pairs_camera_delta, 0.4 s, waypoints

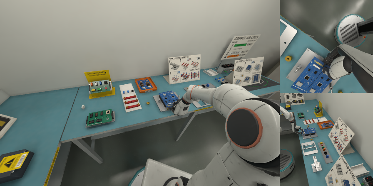R 299 100 805, -21 -11 97, 14 98 14, 0, tips 22 58 175, 34 76 177, 12 76 178, -14 61 79, -31 60 72. Base. Head 18 42. Camera 667, 0 -74 -67

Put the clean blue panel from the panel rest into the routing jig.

position x=-1 y=-1 z=+1 rotation rx=-0.9 ry=-0.8 rz=-0.7 thumb thumb_x=+3 thumb_y=+31 thumb_z=-14 index index_x=-4 index_y=-15 index_z=-6 middle middle_x=-5 middle_y=-18 middle_z=-10 ring ring_x=+0 ring_y=+0 ring_z=+0 little little_x=+1 little_y=+0 little_z=+0 | base forward=+0 left=+0 turn_left=+0.0
